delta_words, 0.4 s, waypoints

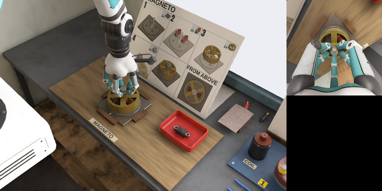R -76 721 746, 1 100 -1, -81 0 -58, 30, tips 0 -23 146, 22 -7 147, 13 19 146, -14 18 146, -22 -7 146. Camera 817, -1 71 70, 100 1 0

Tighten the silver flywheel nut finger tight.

R left 1 tipaway 0 close 10t500505500i495501500m497496500r503497500l506501500
